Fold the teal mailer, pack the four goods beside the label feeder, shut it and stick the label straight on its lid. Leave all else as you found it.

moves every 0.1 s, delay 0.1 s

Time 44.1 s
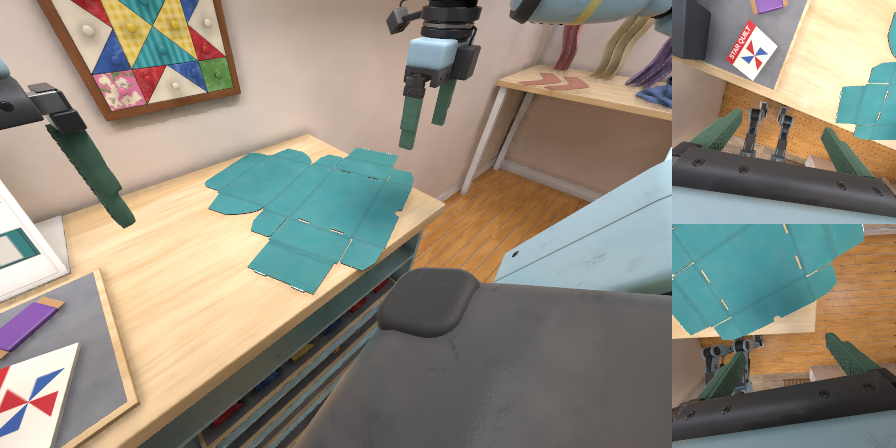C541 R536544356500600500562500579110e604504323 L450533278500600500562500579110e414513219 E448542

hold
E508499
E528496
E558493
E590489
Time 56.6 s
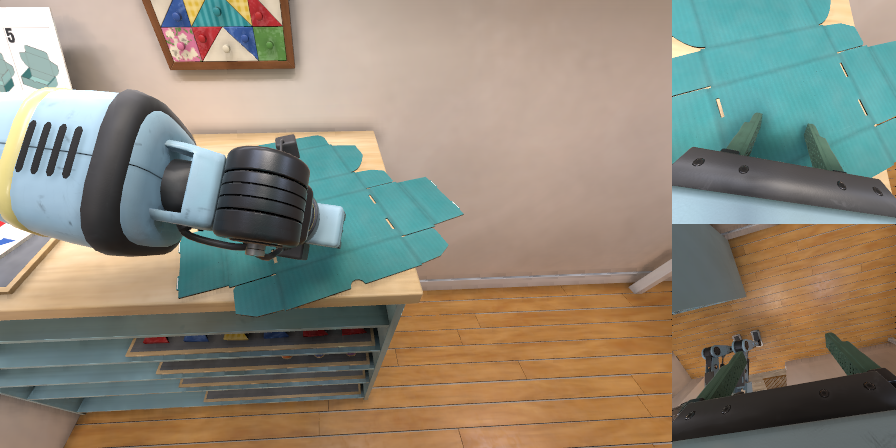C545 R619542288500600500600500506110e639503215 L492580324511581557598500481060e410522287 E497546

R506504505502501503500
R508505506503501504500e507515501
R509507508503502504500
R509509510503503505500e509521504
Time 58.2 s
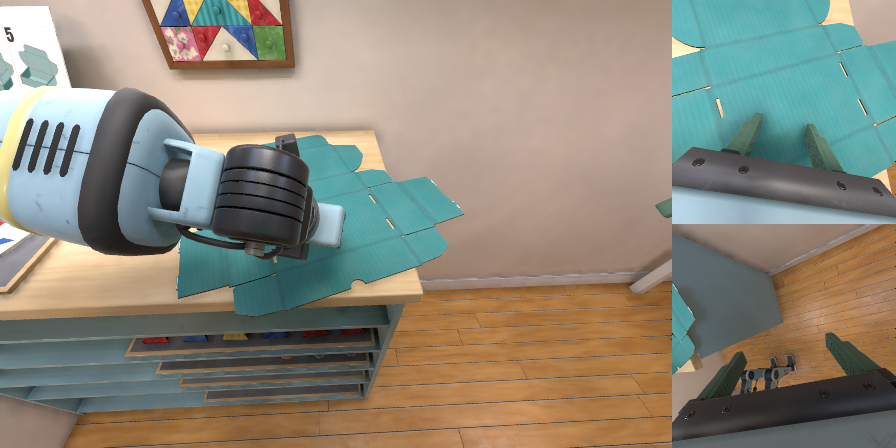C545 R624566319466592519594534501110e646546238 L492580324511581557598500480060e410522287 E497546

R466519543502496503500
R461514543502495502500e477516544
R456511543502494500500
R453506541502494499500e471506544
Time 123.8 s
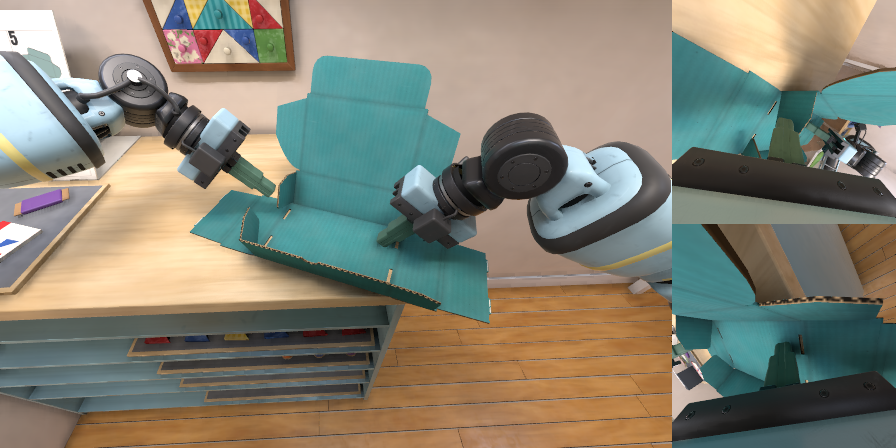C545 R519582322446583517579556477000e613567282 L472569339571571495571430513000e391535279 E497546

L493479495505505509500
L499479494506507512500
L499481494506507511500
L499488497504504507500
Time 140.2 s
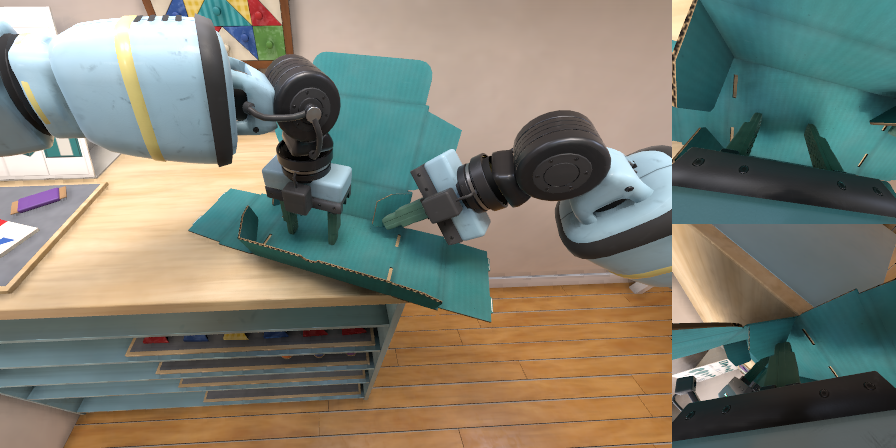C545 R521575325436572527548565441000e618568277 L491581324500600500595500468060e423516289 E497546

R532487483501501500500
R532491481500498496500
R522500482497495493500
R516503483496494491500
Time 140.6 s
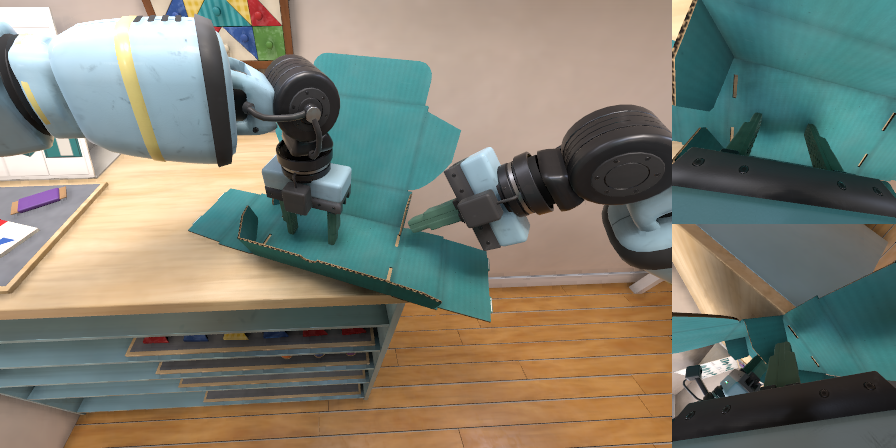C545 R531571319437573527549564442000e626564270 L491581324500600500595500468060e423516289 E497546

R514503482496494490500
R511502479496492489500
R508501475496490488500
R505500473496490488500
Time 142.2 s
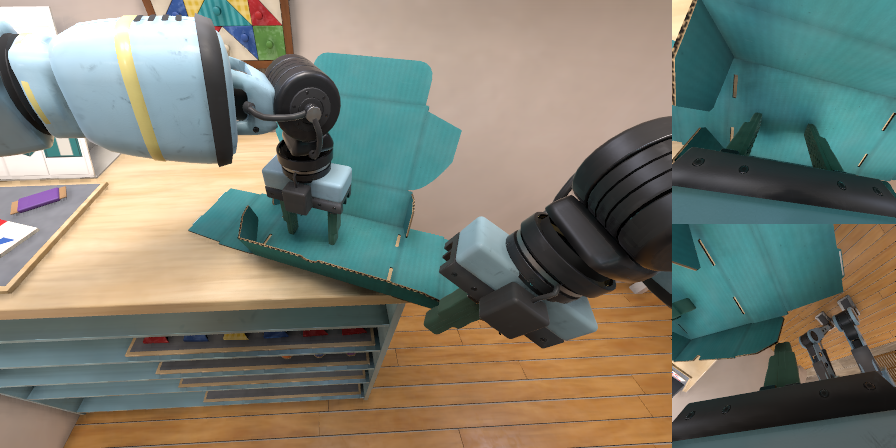C545 R528575285458591504580539454000e620559278 L491581324500600500595500468060e423516289 E497546

R507496521
R505496523
R502497523
R498498520
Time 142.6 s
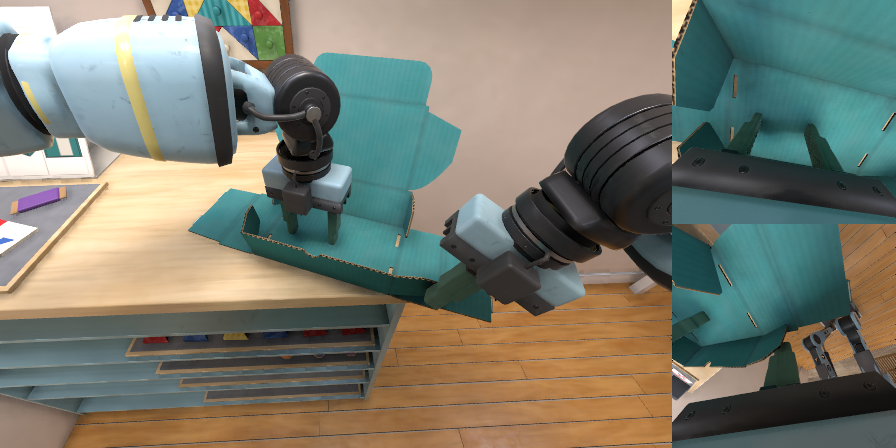C545 R530574292458591504580539454000e621559278 L491581324500600500595500468060e423516289 E497546

R494498518
R491498517
R490499518
R491500519
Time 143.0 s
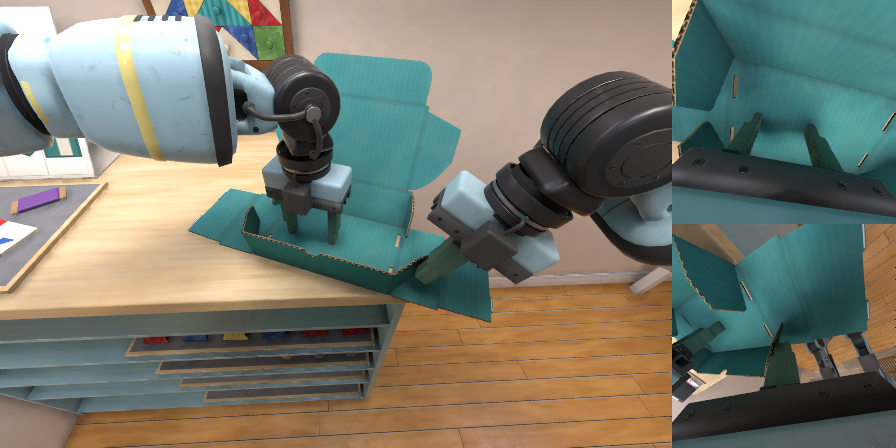C545 R528573300458591504580539454000e617558281 L491581324500600500595500468060e423516289 E497546

R491500520
R489500514
R485500507
R485500502
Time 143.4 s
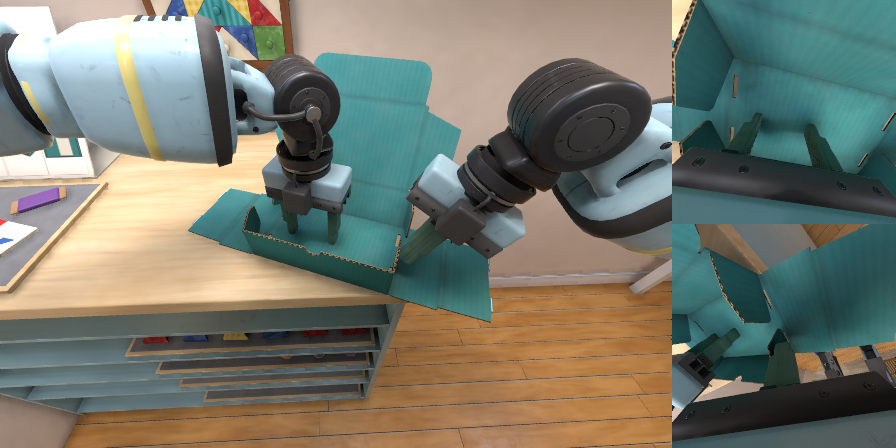C545 R524572306458591504580539454000e612559285 L491581324500600500595500468060e423516289 E497546

R486501499
R488502498
R490502498
R494502499
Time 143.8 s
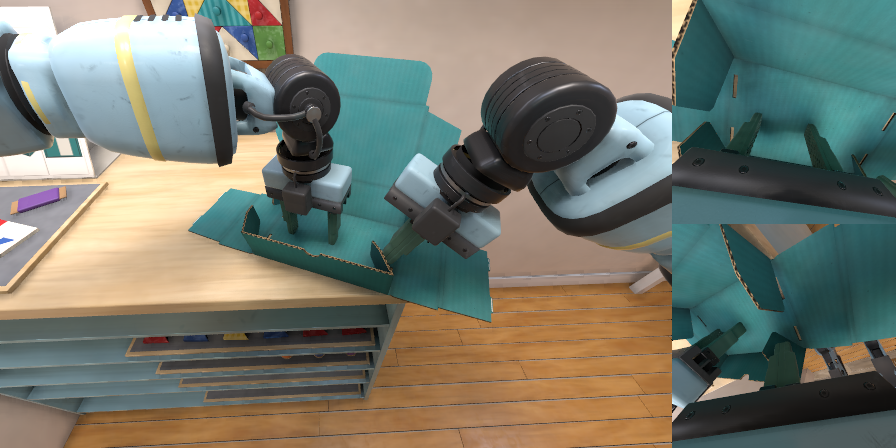C545 R518572306458591504580539454000e607559288 L491581324500600500595500468060e423516289 E497546

R498501500
hold
hold
hold
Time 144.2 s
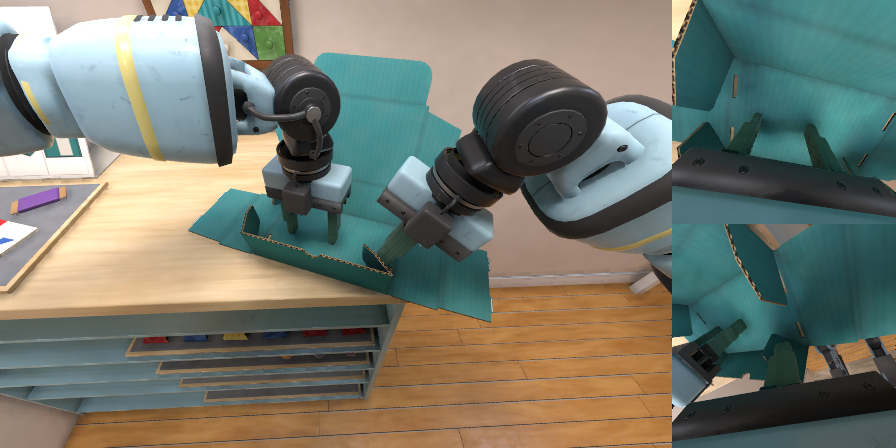C545 R516572305458591504580539454000e606559289 L491581324500600500595500468060e423516289 E497546

hold
hold
hold
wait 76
R518500504
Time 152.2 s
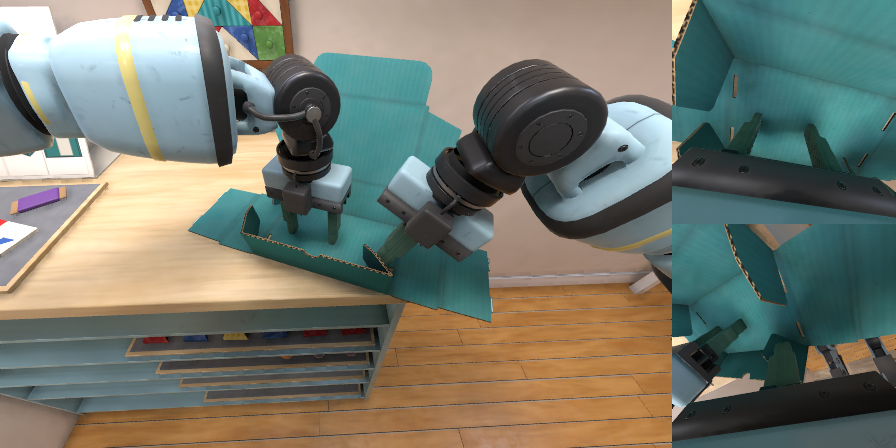C545 R516572305458591504580539454000e606559289 L491581324500600500595500468060e423516289 E497546

R535498505500500501500
R538498503503499503500e537498473
R531500499505498506500
R528500497506497507500
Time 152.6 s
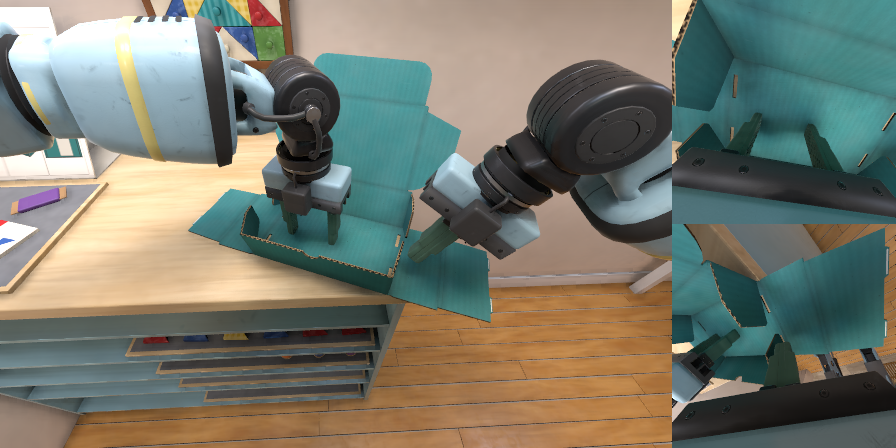C545 R529572306455589507579543456000e616559282 L491582324500600500595500468060e423516289 E497546

R528501496507497507500
R531503496507497507500
R535507495507498508500
R537508493508498508500
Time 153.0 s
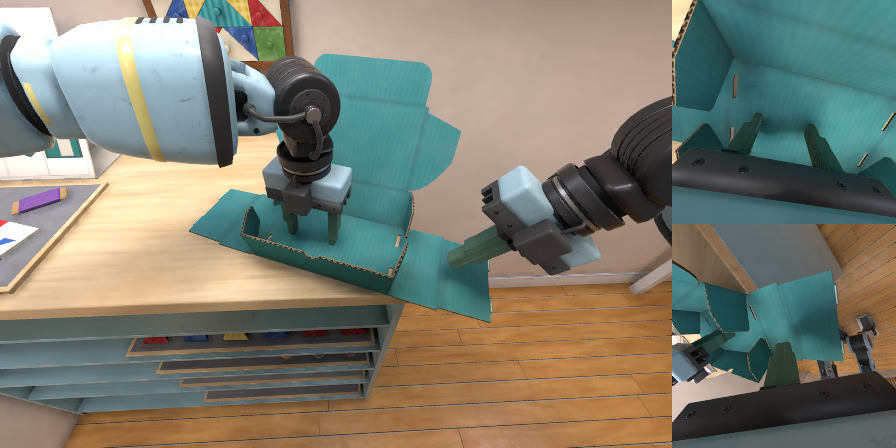C545 R542573304445583513575556465000e631559266 L491582324500600500595500468060e423516289 E497546

R537508492508498508500
R537508493508498508500
R534510494507498508500
R521516497505499505500
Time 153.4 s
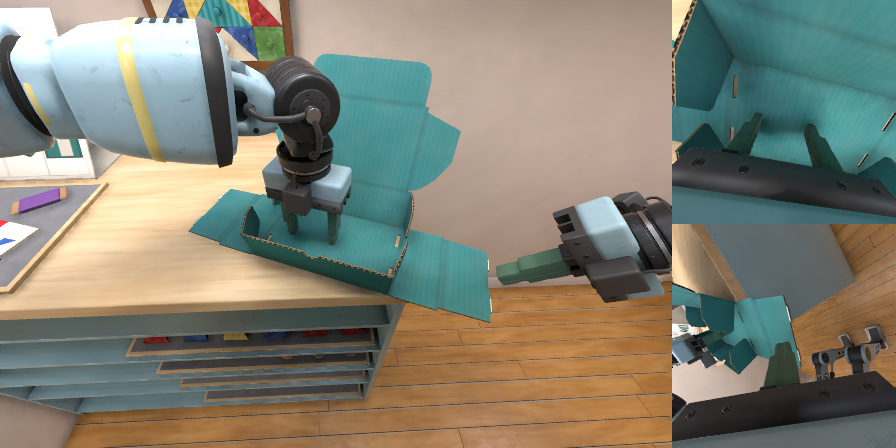C545 R558576301435573521568568474000e646548237 L491582324500600500595500468060e423516289 E497546

R508524501
R501528502
R498527502
R487516504
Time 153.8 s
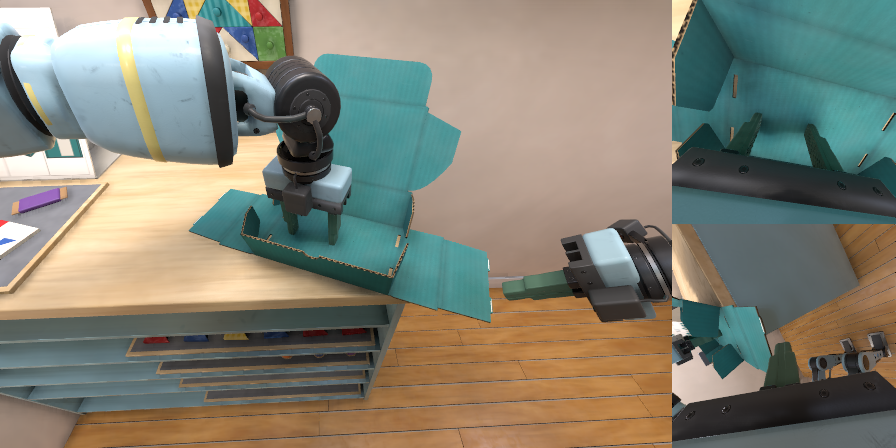C545 R561586300433570523566571477000e648540229 L491582324500600500595500468060e423516289 E497546

R478504508
R483499507
R493499504
hold
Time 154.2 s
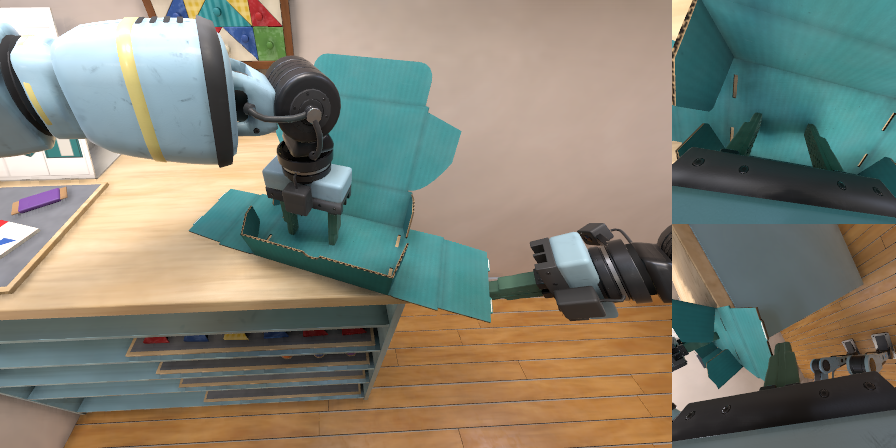C545 R555588302433570523566571477000e646549235 L491582324500600500595500468060e423516289 E497546

hold
R501490502
R501479503500500499500
R499474505
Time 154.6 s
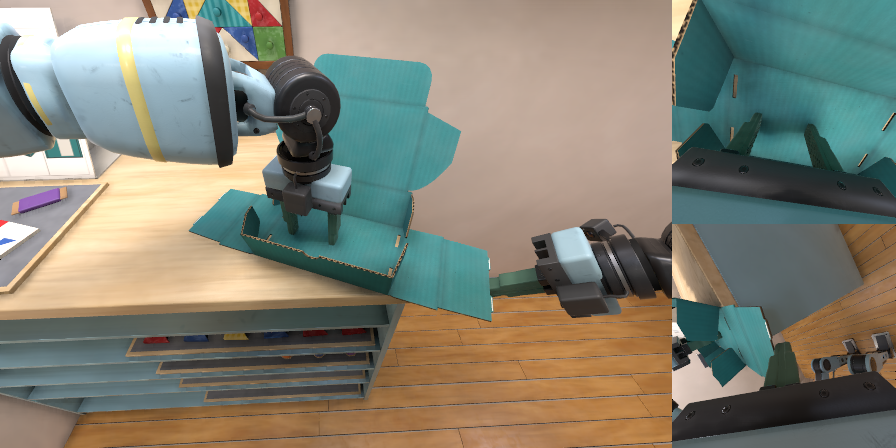C545 R555585302433571523567571477000e646549235 L491582324500600500595500468060e423516289 E497546

R496474505
R493473505
R490472506e494507519
R486472507
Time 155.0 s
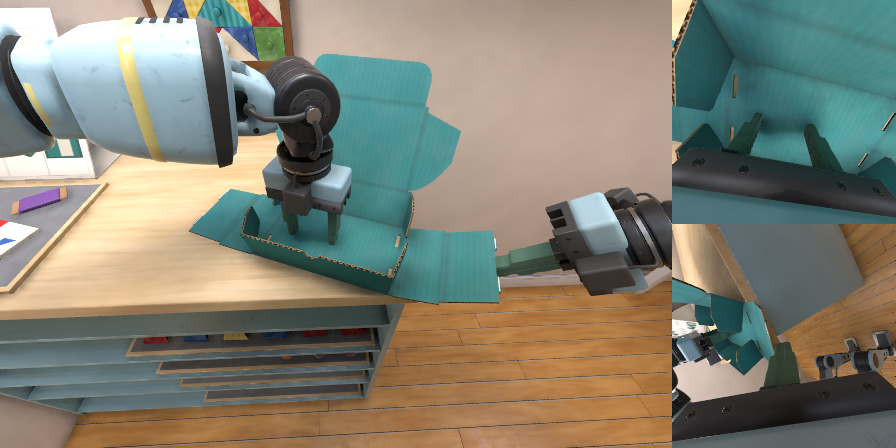C545 R553573304434571523567570477000e645551239 L491582324500600500595500468060e423516289 E497546

R484474507
R482477507
R480479507
R477481508
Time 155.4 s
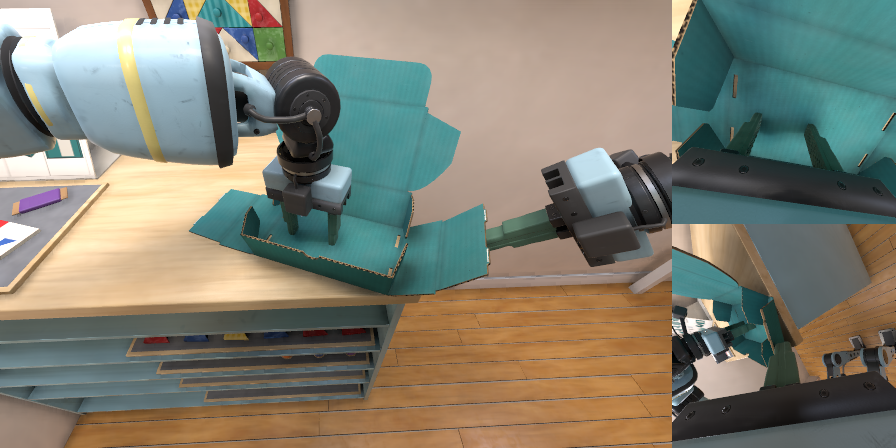C545 R546562306434571523567570477000e640555251 L491582324500600500595500468060e423516289 E497546

R475484510
R474487510
R474490510
R475494509
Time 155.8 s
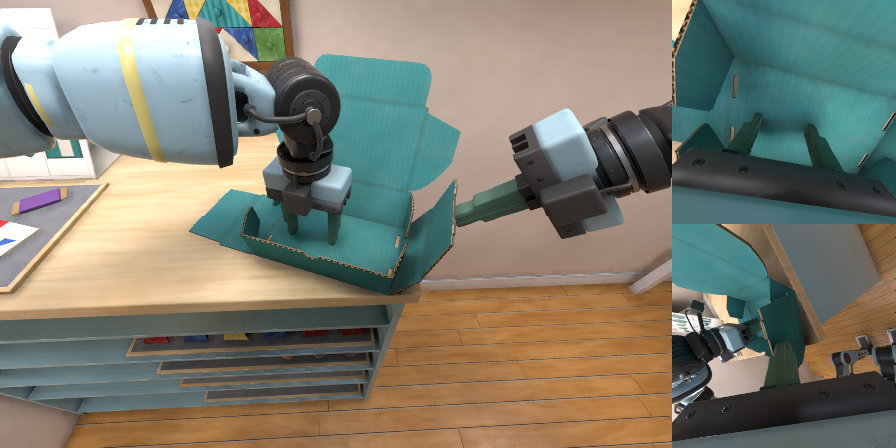C545 R535556309434571523567570477000e632557266 L491582324500600500595500468060e423516289 E497546

R477496508
R486498506
hold
hold
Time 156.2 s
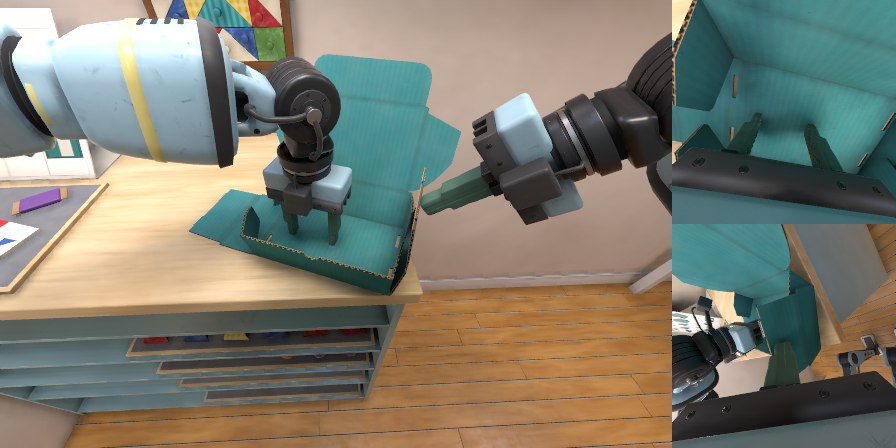C545 R528554312434571523567570477000e624557275 L491582324500600500595500468060e423516289 E497546

hold
R493501504
R487501506500499501500e492499509
R486502506
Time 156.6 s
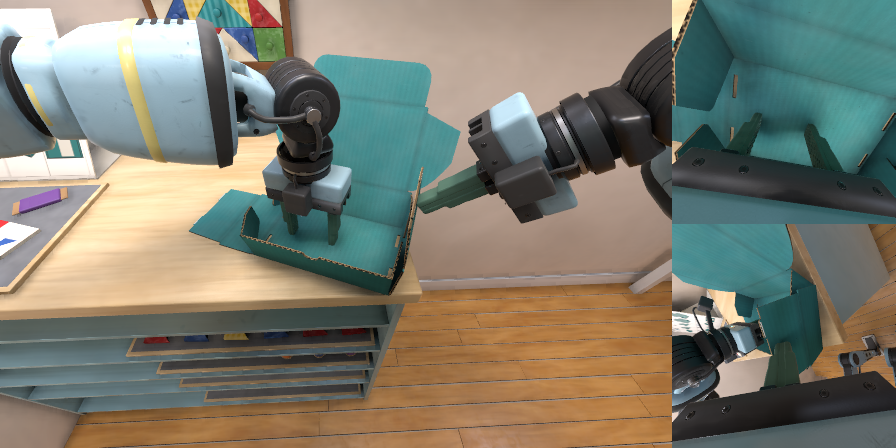C545 R526554313433571523567571477000e623558276 L491582324500600500595500468060e423516289 E497546

R488502505
R489503505
R489504505
R489504505
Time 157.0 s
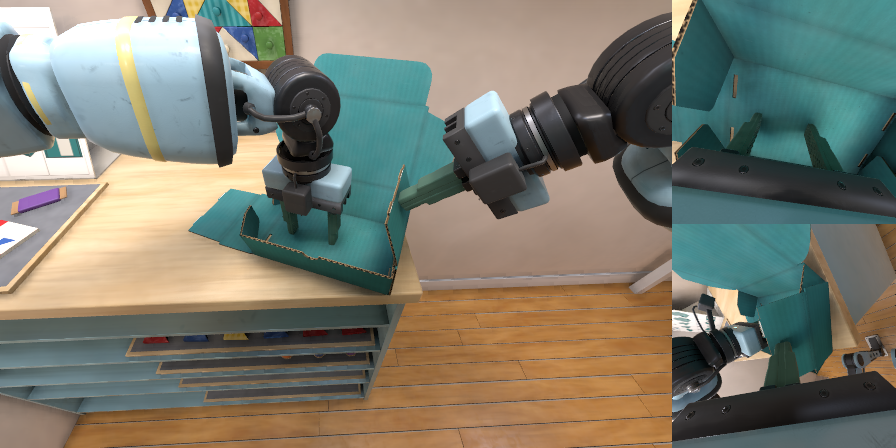C545 R521554314433571523567571478000e619557279 L491582324500600500595500468060e423516289 E497546

R489504505
R490503505
R491502505
R494501504
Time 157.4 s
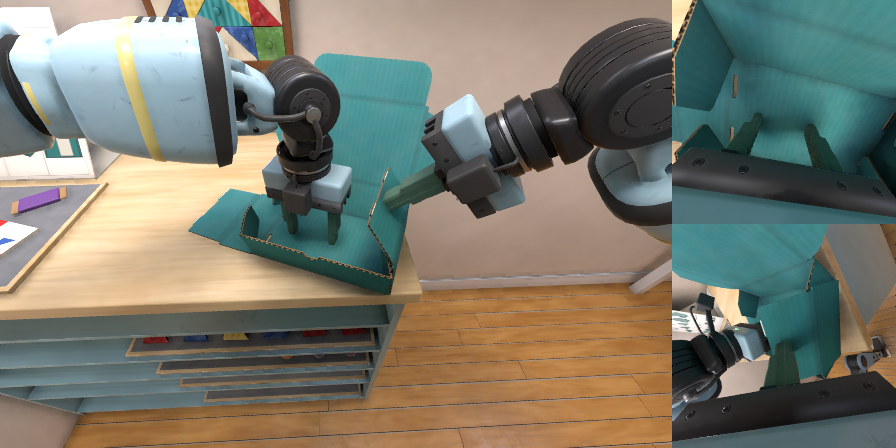C545 R517555316433571522567571477000e616558282 L491582324500600500595500468060e423516289 E497546

hold
hold
hold
R509499499500501500500
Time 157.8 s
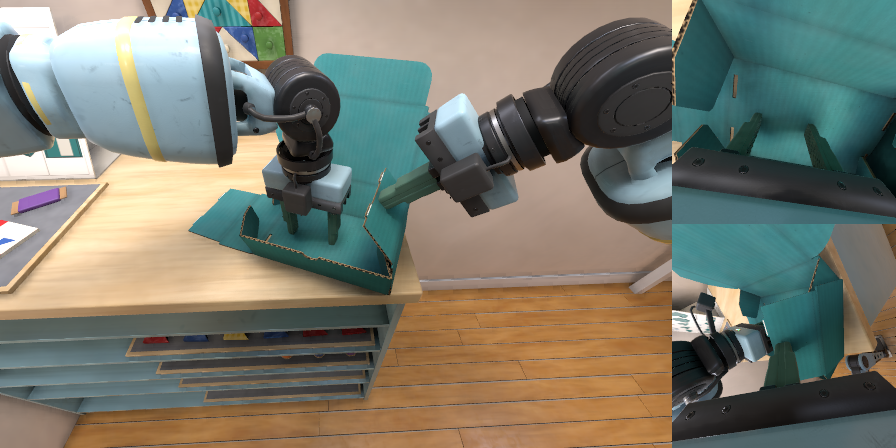C545 R516555316433571522567571478000e614558283 L491582324500600500595500468060e423516289 E497546

R519497496
R526498493
R527499491
R528500490
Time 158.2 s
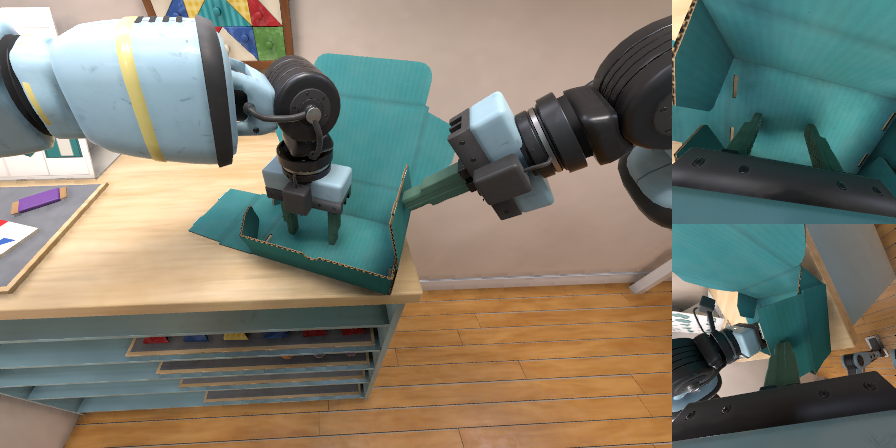C545 R524554313433570523567571477000e620558279 L491582324500600500595500468060e423516289 E497546

R529503491
R529507491
R528511491
R525514492
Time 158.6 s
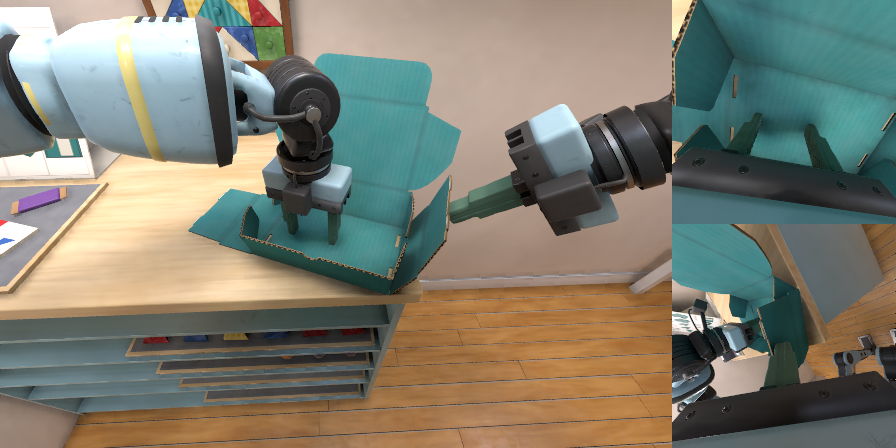C545 R537556309433570523567571477000e631557267 L491582324500600500595500468060e423516289 E497546

R521514494
R512509497
hold
hold
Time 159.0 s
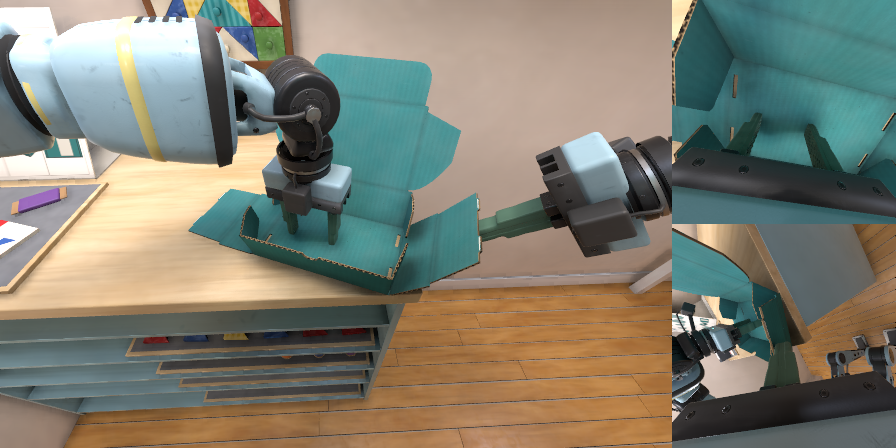C545 R544560306433570523567571477000e638556256 L491582324500600500595500468060e423516289 E497546

R500501502500500499500
hold
R500501501500500500500
hold
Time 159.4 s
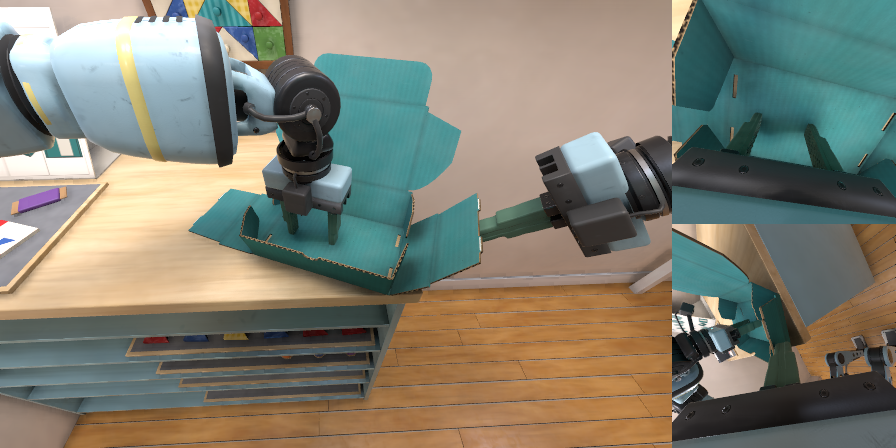C545 R544560306433571523567571477000e638556256 L491582324500600500595500468060e423516289 E497546

L500498501
L499484500
R500500501 L499471499500499500515
L498474499500493500500
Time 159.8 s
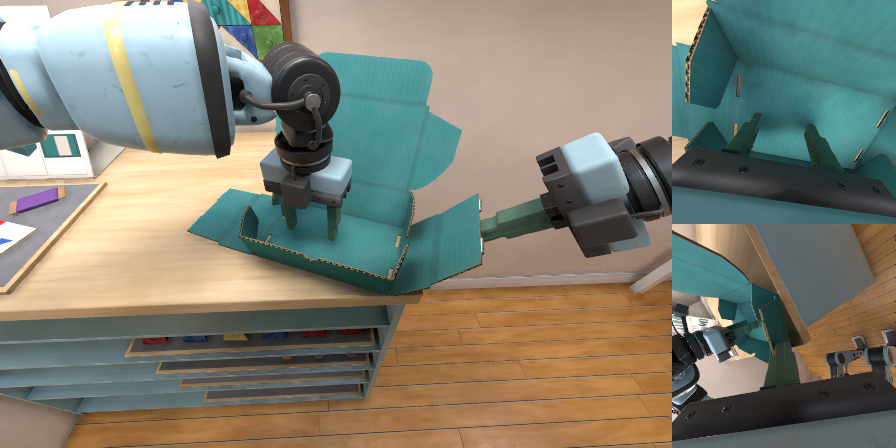C545 R544560306433571523567571477000e638556255 L491577324500600499595500468061e423515288 E497546

L498483502500487500500
L497490503500485500500
L496491503500484500500
L496491502500483500500e500491496
